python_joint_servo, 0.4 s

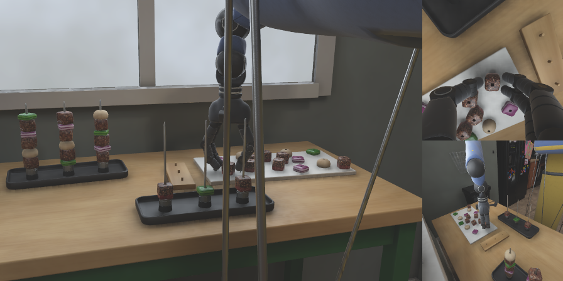R joints 78 26 -114 80 -60 -6 97, 796 -153 43, 0 0 -100, 67 74 0, 37, tips 0 -31 177, 15 29 178, -15 29 178. Torso joints 944. Camera -246 346 414, 89 -38 -26, -39 -92 2
arm.servo_j([1.356, 0.449, -1.983, 1.392, -1.042, -0.107, 1.690])
arm.gripper.move(0.037)
arm.move_thumb(0.000, -0.031, 0.177)
arm.move_index(0.015, 0.029, 0.178)
arm.move_middle(-0.015, 0.029, 0.178)
torso.move(0.944)

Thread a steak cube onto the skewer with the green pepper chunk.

arm.servo_j([1.351, 0.449, -1.984, 1.391, -1.037, -0.115, 1.689])
arm.gripper.move(0.026)
arm.move_thumb(0.000, -0.024, 0.177)
arm.move_index(0.015, 0.025, 0.178)
arm.move_middle(-0.015, 0.024, 0.178)
